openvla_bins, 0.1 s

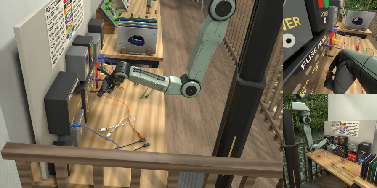R -227 4 1534, -55 75 35, 5 -39 92, 0, tips 23 41 128, 24 67 131, 8 53 76, -14 51 68. Base. Camera 964, 6 -84 -54

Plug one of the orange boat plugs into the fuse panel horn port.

125 127 128 129 127 120 0 128 128 128 128 128 128 128 128 128 128 128 128 128 128 128
